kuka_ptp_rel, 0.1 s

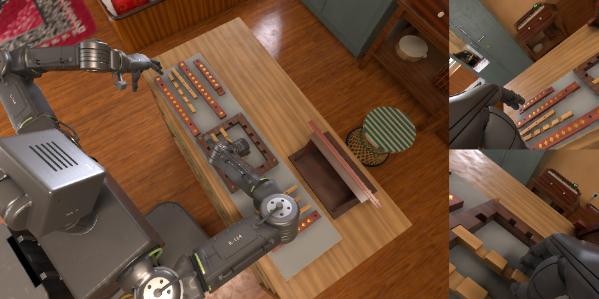R joints 83 17 -116 100 37 -66 116, 506 8 33, 0 14 -99, 99 -14 -2, 11, tips 12 27 105, 19 50 104, 4 50 103, -8 34 56, -18 33 50. L joints -3 87 24 141 76 -82 51, 388 301 292, 0 0 -100, -100 0 0, 81, tips 13 11 103, 20 -89 104, 5 -90 105, -9 -33 57, -18 -32 52. Torso joints 733. Base. Camera 215 -252 1041, 24 27 -93, 74 -68 -1

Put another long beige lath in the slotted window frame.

R: GRIP(13.2)
R: SET_thumb({thumb_x 0.4, thumb_y -2.7, thumb_z 0.2})
R: SET_index({index_x 0.2, index_y 4.0, index_z 1.0})
R: SET_middle({middle_x 0.0, middle_y 2.7, middle_z 0.2})
